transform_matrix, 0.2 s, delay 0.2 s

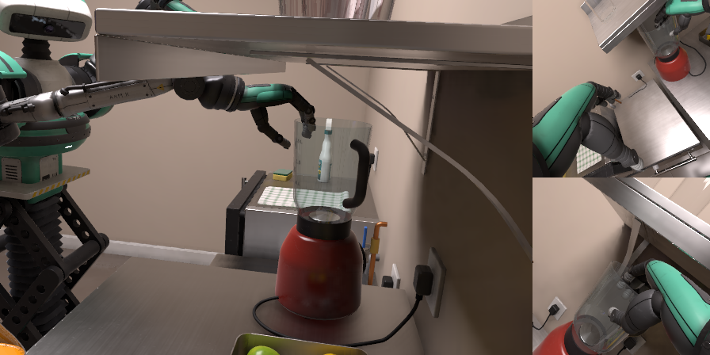R 696 -249 327, 52 29 -81, 70 39 59, 28, tips 17 27 123, 21 75 125, 4 64 124, -12 61 121, -28 70 109. L 430 -34 448, 0 0 -100, -100 0 0, 96, tips 15 12 123, 21 -106 124, 4 -106 125, -13 -107 122, -28 -104 102. Camera 762 -1054 448, -14 96 -24, 99 15 6
right matrix: -0.487 0.705 0.516 0.696 0.873 0.390 0.291 -0.249 0.004 0.593 -0.806 0.327; gripper: 0.028; thumb: 0.017 0.027 0.123; index: 0.021 0.075 0.125; middle: 0.004 0.064 0.124; ring: -0.012 0.061 0.121; little: -0.028 0.070 0.109
left matrix: 0.000 -1.000 0.000 0.430 -1.000 0.000 -0.001 -0.034 0.001 0.000 -1.000 0.448; gripper: 0.096; thumb: 0.015 0.012 0.123; index: 0.021 -0.106 0.124; middle: 0.004 -0.106 0.125; ring: -0.013 -0.107 0.122; little: -0.028 -0.104 0.102

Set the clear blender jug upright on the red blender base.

right matrix: -0.488 0.554 0.675 0.694 0.873 0.307 0.379 -0.250 0.003 0.774 -0.633 0.340; gripper: 0.075; thumb: 0.015 0.003 0.125; index: 0.021 0.096 0.125; middle: 0.004 0.091 0.125; ring: -0.013 0.091 0.122; little: -0.027 0.090 0.109
